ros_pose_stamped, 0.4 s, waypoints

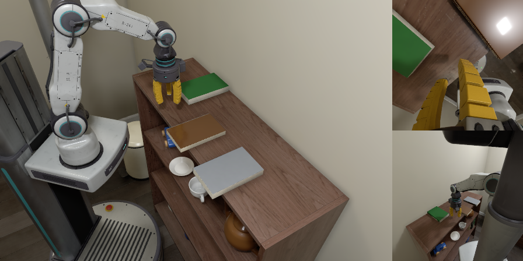R 328 207 1111, 0 0 -100, 27 -96 0, 46. Camera 659 -627 1785, -19 71 -68, 96 26 0
pose: {position: {x: 0.3281, y: 0.2069, z: 1.1108}, orientation: {x: -0.991, y: -0.134, z: -0.002, w: 0.000}}
gripper: {position: 0.0456}

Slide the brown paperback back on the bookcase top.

pose: {position: {x: 0.3513, y: 0.0439, z: 1.1101}, orientation: {x: -0.991, y: -0.134, z: 0.000, w: -0.002}}
gripper: {position: 0.0445}
